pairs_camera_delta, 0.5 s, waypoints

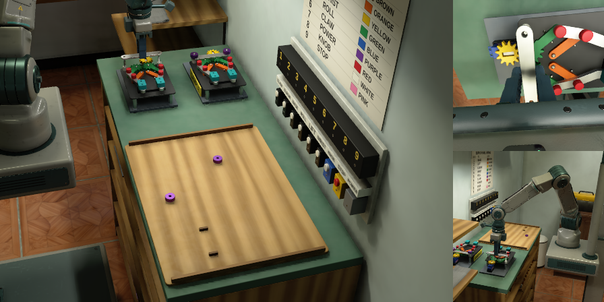R -252 -294 1924, -4 79 61, 30 59 -75, 19. Base. Camera 1038, 3 -80 -60

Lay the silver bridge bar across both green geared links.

position x=+0 y=+10 z=+7 grip=-10 | base forward=+0 left=+0 turn_left=+0.0
